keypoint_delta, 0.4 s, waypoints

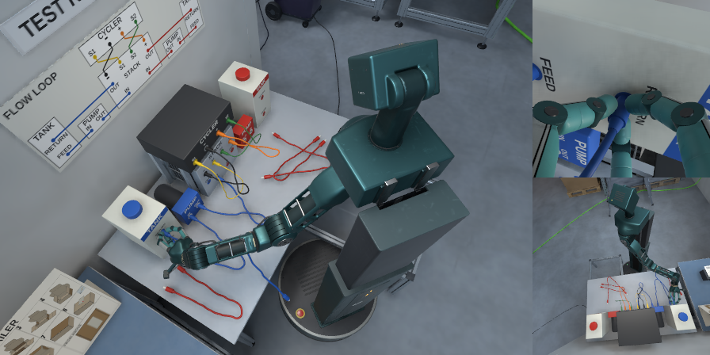R -432 1084 407, -71 26 65, 2 -92 40, 11, tips 0 -13 151, 12 7 151, -12 7 151. Base. Camera 2055, -6 86 50, 100 6 0

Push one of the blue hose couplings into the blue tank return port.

R498498501499509497500489505t500524484i469482474m533481474 B500500500
